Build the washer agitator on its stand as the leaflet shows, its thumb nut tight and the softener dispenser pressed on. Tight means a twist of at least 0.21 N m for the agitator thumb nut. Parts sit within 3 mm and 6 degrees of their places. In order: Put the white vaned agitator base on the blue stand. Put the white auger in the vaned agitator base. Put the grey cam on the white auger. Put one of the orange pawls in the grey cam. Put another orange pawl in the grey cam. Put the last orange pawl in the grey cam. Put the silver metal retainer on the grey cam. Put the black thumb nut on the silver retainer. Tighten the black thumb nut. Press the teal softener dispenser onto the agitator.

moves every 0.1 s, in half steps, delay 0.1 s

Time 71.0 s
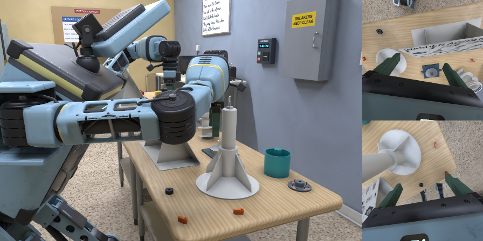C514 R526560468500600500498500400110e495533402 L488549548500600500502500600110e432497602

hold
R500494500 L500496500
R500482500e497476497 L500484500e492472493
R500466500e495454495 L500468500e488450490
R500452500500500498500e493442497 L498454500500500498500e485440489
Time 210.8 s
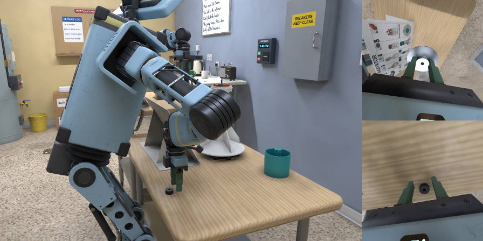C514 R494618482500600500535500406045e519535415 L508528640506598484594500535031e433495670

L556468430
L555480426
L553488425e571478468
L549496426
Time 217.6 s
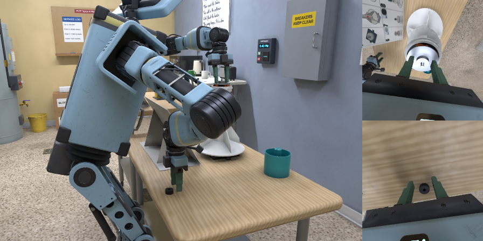C514 R494618482500600500534500406045e520534415 L547533580506598484594500535044e486489638

L497458507500500500508
L486452521500498500500e486472509
L475456536502496502504
L461474556505492503500
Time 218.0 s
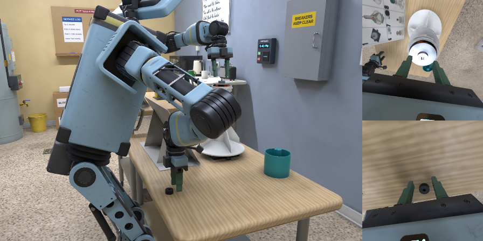C514 R494618482500600500534500406045e520534415 L546525582506598484594500535052e484485639

L450496568505490503503
L445506576505490503500e441502558
L445506574505490503504
L444504572505490503500
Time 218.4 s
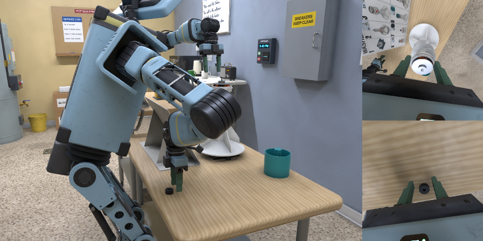C514 R494618482500600500535500406045e520534415 L536522595506599488591500541059e474484649

L446500571505490503504
L448504571505490505500e441504538
L446506571505490505503
L444504572505490505500
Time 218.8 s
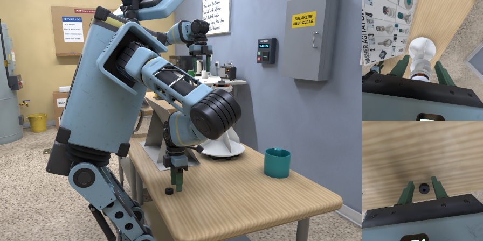C514 R494617482500600500534500406045e520534415 L525523611504600491588500548067e461486659

L444506572505488503504
L445502574507488503500
L446504571505490503503e433508523
L450504568505490503500
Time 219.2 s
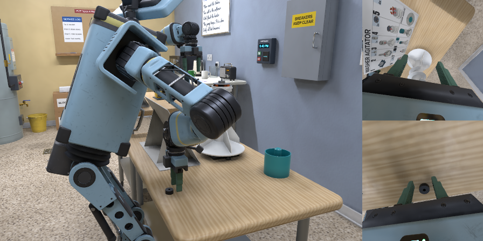C514 R494618482500600500534500406045e520534415 L512524627503600496583500556074e446489666

L453502564505492503500
L460502552505494503500
L472502539503494503503
L481502527
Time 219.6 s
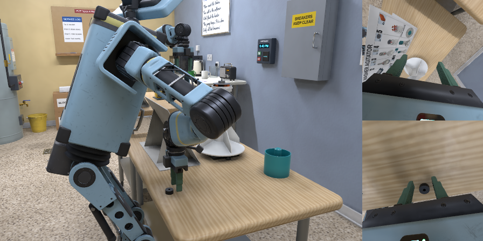C514 R494618482500600500534500406045e520534415 L502524640501600499580500560077e433491670

L489502517502498502500
L493502508
hold
hold
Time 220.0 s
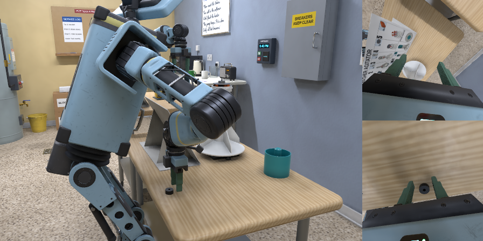C514 R494618482500600500534500406045e520534415 L499525644500600500578500562080e430492670

hold
R498502500
R496502499500502500503
R491504496500504500500
R487506495500506500494
